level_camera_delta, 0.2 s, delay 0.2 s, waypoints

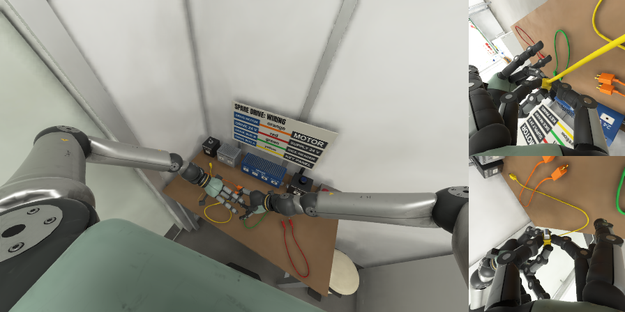R 23 660 308, -68 63 38, 31 71 -63, 7, tips 0 -13 144, 23 81 144, 0 12 146, -23 81 144. L -3 662 309, 77 58 -25, -29 68 68, 12, tips 0 16 145, 23 -102 129, 0 -14 147, -23 -100 132. Base. Camera 813, 0 76 65, 100 0 0

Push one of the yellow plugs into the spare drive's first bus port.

R500500500500500500493t500521489i500500500m500467480r500500500 L500500500500500500488t500476487i500505504m500539475r500505504 B501500500
